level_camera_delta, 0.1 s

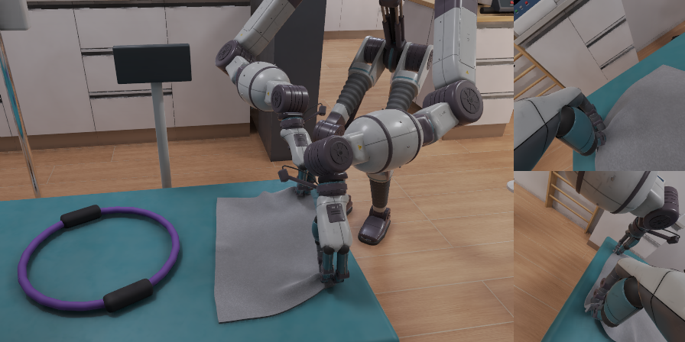R 137 650 1053, 0 100 0, 17 0 -98, 0, tips 22 43 154, 33 62 155, 6 60 154. L 159 663 731, 0 100 0, -18 0 98, 0, tips 23 -49 152, 29 -70 154, 5 -69 154. Camera 688, 1 49 87, 100 -1 0

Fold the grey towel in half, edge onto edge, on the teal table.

R497495499t501523491i496485494m501493496 L501495500500500500500t501486495i500514495m501506498
